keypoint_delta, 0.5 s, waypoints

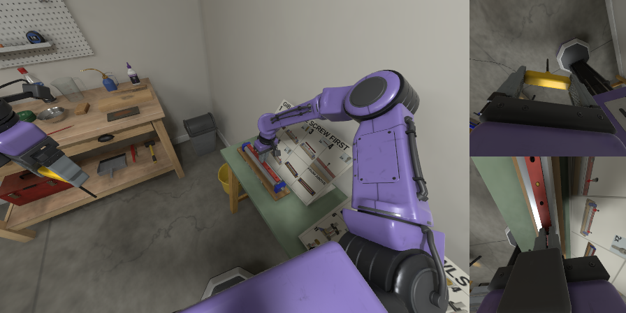R 135 596 493, 0 100 0, 87 0 49, 8. L -360 276 189, 0 100 0, 97 0 -26, 83. Base. Camera 688, 0 76 65, 100 0 0

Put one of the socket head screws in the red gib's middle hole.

R499501501509500527489501473 L499500501491501502510501497 B500500500
